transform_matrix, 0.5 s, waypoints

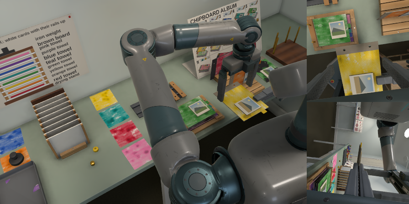R 389 -176 177, -19 98 0, 1 0 100, 1. L 437 -107 208, 0 0 -100, 19 -98 0, 128. Camera -182 380 966, 66 -18 -73, -33 -94 -7
right matrix: -0.982 0.006 -0.189 0.389 -0.189 0.000 0.982 -0.176 0.006 1.000 0.001 0.177; gripper: 0.001
left matrix: 0.981 0.193 -0.002 0.437 0.193 -0.981 0.000 -0.107 -0.002 0.000 -1.000 0.208; gripper: 0.128

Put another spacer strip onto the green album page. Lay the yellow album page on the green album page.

right gripper: 0.000
left matrix: 0.981 0.194 -0.002 0.440 0.194 -0.981 -0.001 -0.111 -0.002 0.001 -1.000 0.184
